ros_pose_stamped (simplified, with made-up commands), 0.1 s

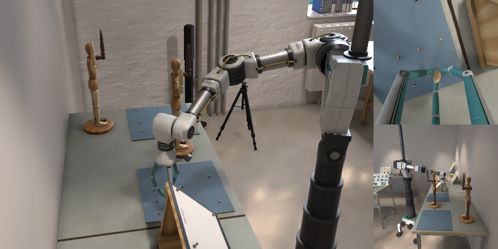R 598 166 52, 1 1 -100, 51 86 1, 11, tips 0 -9 199, 12 7 199, -11 6 199. Base. Camera 286 1457 1050, 16 -87 -47, -98 -18 0
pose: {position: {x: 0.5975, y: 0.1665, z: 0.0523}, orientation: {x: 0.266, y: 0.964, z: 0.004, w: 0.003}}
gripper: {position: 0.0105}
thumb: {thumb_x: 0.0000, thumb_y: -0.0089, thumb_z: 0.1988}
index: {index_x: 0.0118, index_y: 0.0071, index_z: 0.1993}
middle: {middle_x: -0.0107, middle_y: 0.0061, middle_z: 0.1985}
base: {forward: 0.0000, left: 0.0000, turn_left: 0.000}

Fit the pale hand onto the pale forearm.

pose: {position: {x: 0.6005, y: 0.1449, z: 0.1125}, orientation: {x: 0.293, y: 0.956, z: 0.004, w: 0.001}}
gripper: {position: 0.0000}
thumb: {thumb_x: 0.0000, thumb_y: 0.0023, thumb_z: 0.1947}
index: {index_x: -0.0039, index_y: -0.0026, index_z: 0.1927}
middle: {middle_x: 0.0043, middle_y: 0.0001, middle_z: 0.1935}
